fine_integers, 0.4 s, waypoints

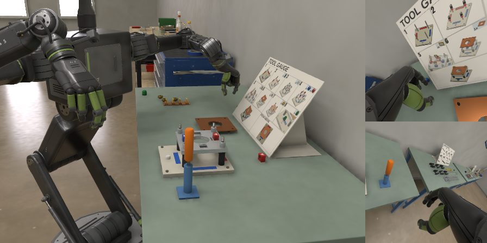R 429 -330 246, 0 0 -100, 100 -8 0, 41, tips 15 19 124, 24 75 125, 6 75 126, -10 40 66, -21 39 60. L 367 459 117, 0 0 -100, -41 -91 0, 19, tips 15 -23 124, 15 -70 126, 7 -44 74, -10 -40 66, -21 -39 59. Base. Camera 1002 -747 517, -55 75 -37, 80 60 2
42934,-32971,24587,23115,21244,-34,4076,1475,1883,12438,2387,7465,12532,645,7453,12559,-983,4035,6580,-2108,3858,5956,36730,45910,11713,30677,-6634,19,1910,1493,-2312,12447,1506,-7049,12572,664,-4395,7428,-974,-4029,6560,-2099,-3884,5943,0,0,0

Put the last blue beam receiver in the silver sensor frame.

42917,-32940,24609,23114,21242,-33,4111,1485,1892,12440,2380,7502,12535,591,7530,12568,-987,4043,6566,-2077,3860,5955,37035,56431,8008,31008,-5243,33,1931,1479,-2323,12447,1546,-7099,12578,661,-4404,7447,-981,-4025,6549,-2109,-3938,5917,0,0,-1
